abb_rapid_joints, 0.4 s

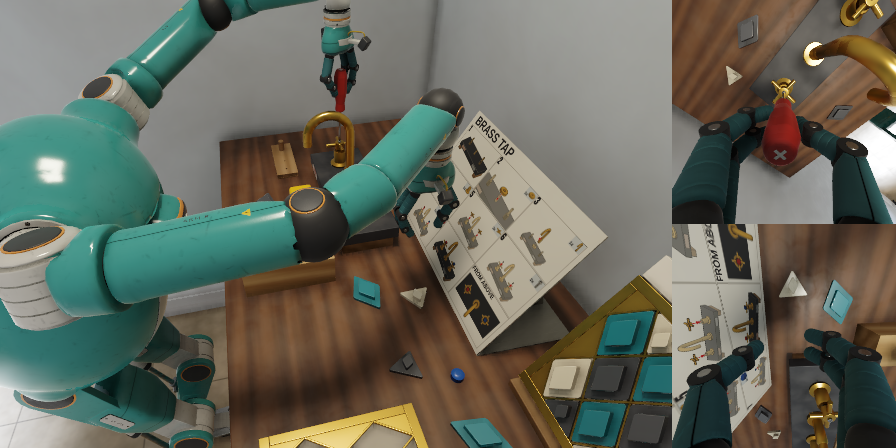R joints 113 33 -69 50 90 -98 -138, 631 -78 150, 0 0 -100, -100 -1 0, 44, tips 0 -31 146, 12 30 147, -12 30 147. L joints 126 74 -85 77 -71 101 -108, 552 309 271, 1 0 -100, -77 -64 0, 15, tips 0 16 144, 12 -19 146, -12 -14 145. Torso joints 423. Base. Camera 342 -656 692, 15 74 -65, 98 -21 -2
T_ROB_R: MoveAbsJ [112.9,32.9,-68.9,50.3,90.2,-97.7,-138.5], vmax, fine, tool0;
T_ROB_R: g_MoveTo 44.3;
T_ROB_R: Set_thumb [0.0,-31.2,145.8];
T_ROB_R: Set_index [11.5,30.2,146.6];
T_ROB_R: Set_middle [-11.5,30.2,146.9];
T_ROB_L: MoveAbsJ [126.3,73.8,-85.5,77.1,-70.6,100.9,-108.5], vmax, fine, tool0;
T_ROB_L: g_MoveTo 15.4;
T_ROB_L: Set_thumb [0.0,16.3,143.9];
T_ROB_L: Set_index [11.5,-18.7,145.5];
T_ROB_L: Set_middle [-11.5,-13.7,145.2];
Set_torso [423.3];
Set_base [0.0,0.0,0.0];

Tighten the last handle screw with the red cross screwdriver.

T_ROB_R: MoveAbsJ [113.1,32.5,-68.9,49.6,90.1,-97.8,-138.8], vmax, fine, tool0;
T_ROB_R: g_MoveTo 43.8;
T_ROB_R: Set_thumb [0.0,-31.1,146.0];
T_ROB_R: Set_index [11.5,29.8,146.5];
T_ROB_R: Set_middle [-11.5,29.9,146.9];
T_ROB_L: MoveAbsJ [125.3,73.7,-86.0,77.3,-70.6,100.4,-108.7], vmax, fine, tool0;
T_ROB_L: g_MoveTo 0.9;
T_ROB_L: Set_thumb [0.0,-8.3,131.4];
T_ROB_L: Set_index [11.5,3.1,137.8];
T_ROB_L: Set_middle [-11.5,3.6,137.9];
Set_base [0.0,-0.1,0.0];
